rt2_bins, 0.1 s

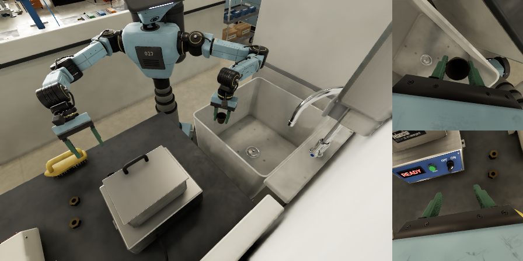R 671 -78 1009, 41 41 -82, 71 -71 0, 74. L 388 396 918, 18 -6 -98, -28 -96 0, 45. Camera 1006 361 1554, -64 -9 -76, -12 99 -2

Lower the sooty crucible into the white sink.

0 128 128 128 128 128 128 84 123 142 114 128 127 134 162
